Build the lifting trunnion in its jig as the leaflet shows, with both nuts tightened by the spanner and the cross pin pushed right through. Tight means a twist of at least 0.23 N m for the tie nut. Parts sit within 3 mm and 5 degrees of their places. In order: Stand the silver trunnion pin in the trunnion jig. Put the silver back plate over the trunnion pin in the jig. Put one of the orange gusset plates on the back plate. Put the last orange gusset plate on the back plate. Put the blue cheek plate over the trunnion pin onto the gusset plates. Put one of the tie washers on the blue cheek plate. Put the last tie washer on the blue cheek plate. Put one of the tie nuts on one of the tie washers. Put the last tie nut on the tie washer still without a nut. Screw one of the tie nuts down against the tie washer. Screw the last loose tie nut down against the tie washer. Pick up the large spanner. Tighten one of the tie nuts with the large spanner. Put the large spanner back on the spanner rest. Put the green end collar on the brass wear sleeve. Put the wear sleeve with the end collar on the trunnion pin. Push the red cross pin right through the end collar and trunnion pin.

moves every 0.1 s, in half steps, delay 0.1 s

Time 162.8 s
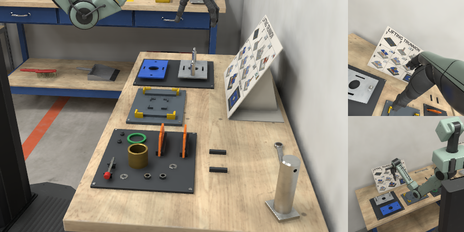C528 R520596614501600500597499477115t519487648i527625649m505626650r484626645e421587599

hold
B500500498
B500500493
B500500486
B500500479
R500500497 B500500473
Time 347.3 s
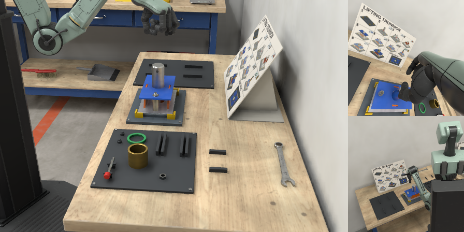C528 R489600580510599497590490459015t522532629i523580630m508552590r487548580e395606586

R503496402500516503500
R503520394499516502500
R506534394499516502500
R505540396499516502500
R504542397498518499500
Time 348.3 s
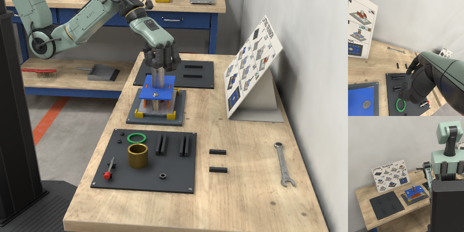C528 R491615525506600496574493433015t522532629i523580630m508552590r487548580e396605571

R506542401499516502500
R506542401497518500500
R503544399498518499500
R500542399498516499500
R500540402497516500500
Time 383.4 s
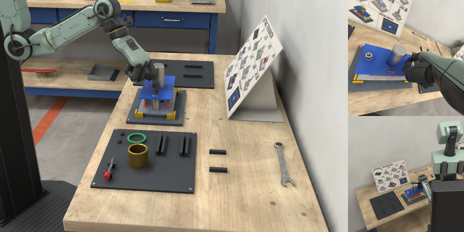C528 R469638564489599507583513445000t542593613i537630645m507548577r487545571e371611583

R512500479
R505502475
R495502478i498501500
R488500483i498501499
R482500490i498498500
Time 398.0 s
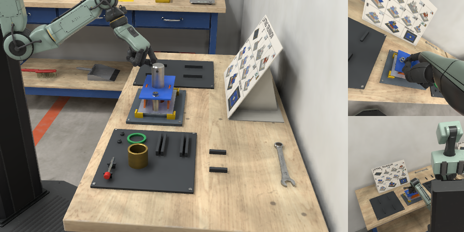C528 R465635592489599505591512460000t542593613i540631645m507548577r487545571e366612585

hold
R502506501
R502512504
R499512507
R497506513
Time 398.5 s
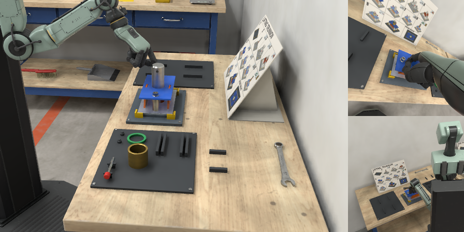C528 R466637592489599505591512460000t542593613i537631645m507548577r487545571e366612585

R499504520
R505502525
R512500523
R518500520i502502499
R525498513i502504498
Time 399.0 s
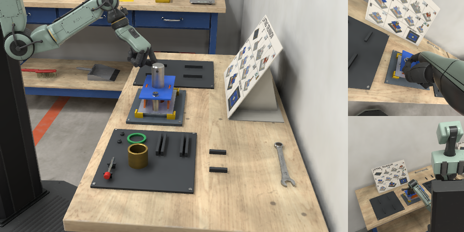C528 R466638598489599505591512460000t542593613i536628647m507548577r487545571e368611586

R529498506
R528500494
R525500485500500500500i500507497
R516500477i499507498
R506500474
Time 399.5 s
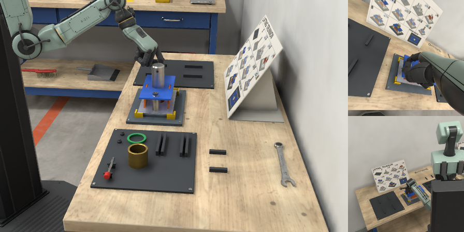C528 R473638598488599505591513461000t542593613i539632644m507548577r487545571e374611586

R495502478i498502500
R487502481i499498501
R480500486
R475498495
R475500505i500496501
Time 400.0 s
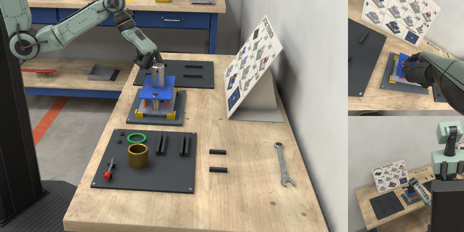C528 R470638592489599505591512460000t542593613i537635644m507548577r487545571e369611585

R479500514
R485500521i501493502
R494498526i502495502
R506500528i503497501
R517500524i504499501
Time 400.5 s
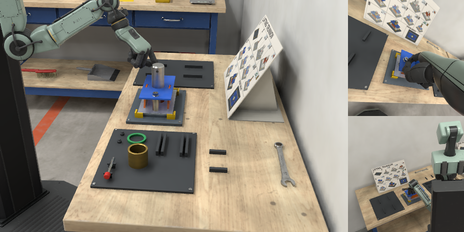C528 R466638597489599505591512459000t542593613i536629646m507548577r487545571e367611585

R521498515i501501500
R525498505i501503499
R522498495i500504499
R521498486i500504499
R515500481i499504498
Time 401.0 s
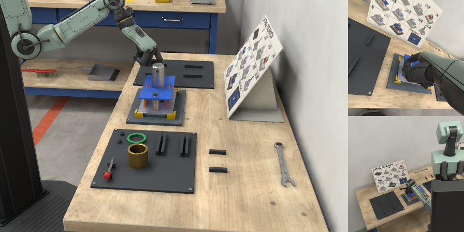C528 R472638599488599505591513461000t542593613i539628647m507548577r487545571e373611587

R506500477i498504498
R496500476i497503499
R487500481
R480500486i498499500
R477502494
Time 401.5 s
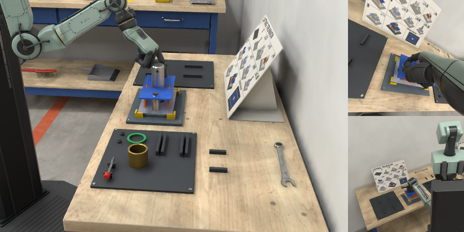C528 R472638593489599505591512460000t542593613i537636644m507548577r487545571e371611586

R475502505i500496501
R477500512i501496502
R485498519i502496502
R495496525i503495502
R506498528
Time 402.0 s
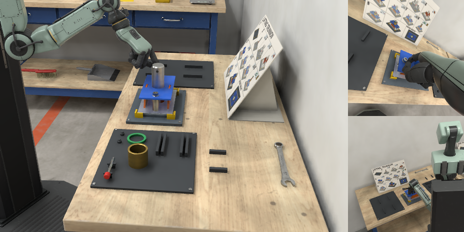C528 R466638595489599505590512459000t542593613i533633645m507548577r487545571e367612585

R515498525i504498501
R523498519i505501500
R526498506i504503499
R523500493i504504499
R521500484i501504498
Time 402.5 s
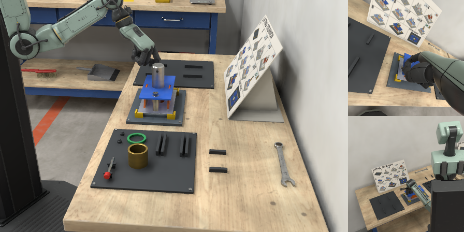C528 R470637599489599505591512460000t542593613i539628647m507548577r487545571e372611587

R512502479i499504498
R506500477i499505498
R496500476i498505499
R488502480i497501500
R481502485i496499501
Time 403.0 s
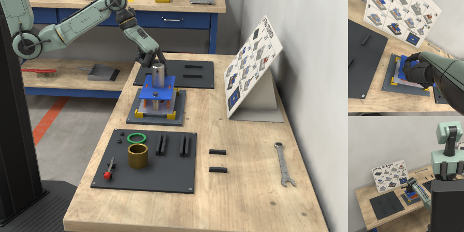C528 R472638594489599505591513461000t542593613i540635644m507548577r487545571e372611586

R477500494i496499500
R476500504i497498501
R480500515i499497501
R488502521i500496501
R494500526
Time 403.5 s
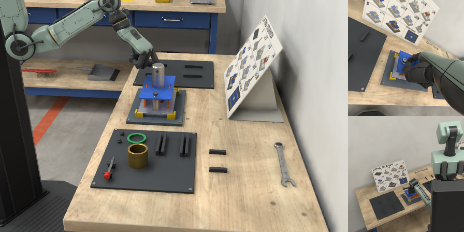C528 R467638594489599505591512460000t542593613i533635644m507548577r487545571e367612585

R504500527i502496501
R515502525
R523502519i504502500
R526502506i505503499
R527500496i505506498
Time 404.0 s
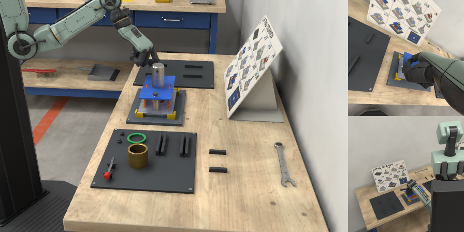C528 R469638600488599505591512460000t542593613i534625647m507548577r487545571e371611586

R526498487i503506498
R516498480i500505498
R506498477i499504499
R495498478
R485500480i497501500
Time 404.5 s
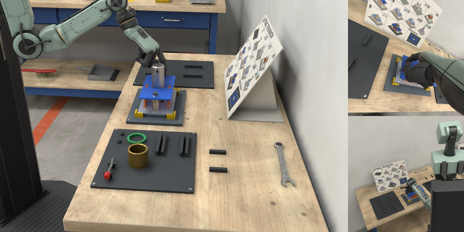C528 R473638595488599505591513461000t542593613i539634644m507548577r487545571e373611586

R480500486i498499501
R478502492i498497501
R476502504i498495502
R479500514i499493503
R485498521
